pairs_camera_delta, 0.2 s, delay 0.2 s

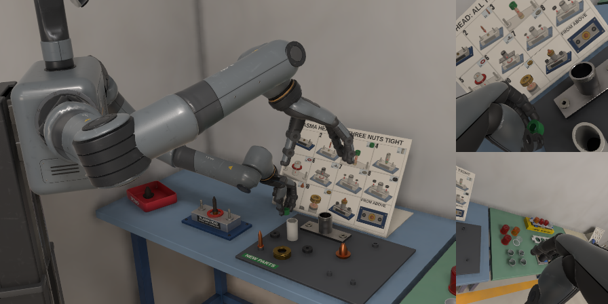R 172 8 1114, 7 93 35, 98 -12 13, 96, tips 17 -13 122, 29 106 123, 6 107 125, -18 107 121. L 177 176 1740, 6 93 36, -65 31 -69, 17, tips 17 -29 124, 25 -64 124, 6 -62 125, -14 -43 56. Camera 853, -7 -93 -35

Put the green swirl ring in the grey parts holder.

R: position x=+0 y=+0 z=+0 rotation rx=+0.0 ry=-0.1 rz=+0.0 | L: position x=+16 y=+40 z=+13 rotation rx=+0.0 ry=+0.3 rz=-0.6 grip=-15 thumb thumb_x=+1 thumb_y=-10 thumb_z=-2 index index_x=+0 index_y=+4 index_z=-1 middle middle_x=+0 middle_y=+6 middle_z=-2 ring ring_x=+0 ring_y=+0 ring_z=+0
